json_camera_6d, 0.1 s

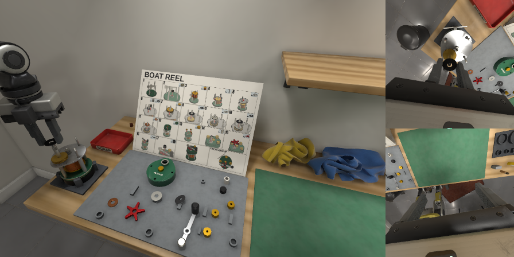R 396 4 198, 0 81 58, 97 13 -18, 110. L -377 29 496, -1 81 58, 98 -12 17, 31. Base. Head 13 36. Camera 481, 0 -81 -58
{"right": {"position": [0.396, 0.004, 0.198], "rotation": [0.227, -0.567, 0.792, 0.974, 0.132, -0.184], "gripper": 0.110}, "left": {"position": [-0.377, 0.029, 0.496], "rotation": [-0.207, -0.568, 0.796, 0.978, -0.116, 0.172], "gripper": 0.031}, "base": [0.000, 0.000, 0.000], "head": [0.229, 0.621]}

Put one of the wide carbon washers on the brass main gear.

{"right": {"position": [0.396, 0.004, 0.198], "rotation": [0.226, -0.567, 0.792, 0.974, 0.132, -0.184], "gripper": 0.110}, "left": {"position": [-0.377, 0.035, 0.501], "rotation": [-0.207, -0.569, 0.796, 0.978, -0.116, 0.172], "gripper": 0.028}, "base": [0.000, 0.000, 0.000], "head": [0.228, 0.621]}
